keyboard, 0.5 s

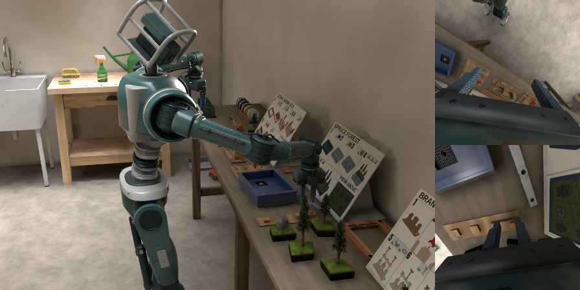R 343 809 1659, -1 100 1, 98 1 21, 30. L -98 563 2124, 0 100 0, -55 0 83, 110. Base. Camera 877, 0 34 94, 100 0 0

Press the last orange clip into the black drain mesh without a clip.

R> d13 f6 s20
